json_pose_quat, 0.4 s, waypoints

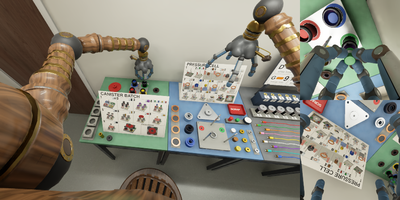R 750 -215 1236, 0 0 -100, 0 100 0, 195, tips 0 -110 179, 109 0 179, 0 109 179, -109 0 179. L 794 292 974, 1 0 -100, 88 48 1, 19, tips 0 19 178, 19 0 179, 0 -20 179, -19 0 179. Base. Camera 108 23 1721, 54 18 -82, 31 -95 0
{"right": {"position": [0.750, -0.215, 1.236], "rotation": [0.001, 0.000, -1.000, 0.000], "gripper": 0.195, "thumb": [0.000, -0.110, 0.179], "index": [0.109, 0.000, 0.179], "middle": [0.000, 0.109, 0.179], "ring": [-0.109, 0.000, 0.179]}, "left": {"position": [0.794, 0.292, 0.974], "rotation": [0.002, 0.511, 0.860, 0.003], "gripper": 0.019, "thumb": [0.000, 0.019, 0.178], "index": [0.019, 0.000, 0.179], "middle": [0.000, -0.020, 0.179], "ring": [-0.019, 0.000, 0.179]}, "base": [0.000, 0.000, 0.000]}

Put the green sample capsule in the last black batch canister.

{"right": {"position": [0.751, -0.215, 1.236]}, "left": {"position": [0.793, 0.292, 0.944], "gripper": 0.005, "thumb": [0.000, 0.010, 0.174], "index": [0.005, 0.000, 0.171], "middle": [-0.001, -0.007, 0.172], "ring": [-0.004, 0.001, 0.170]}}
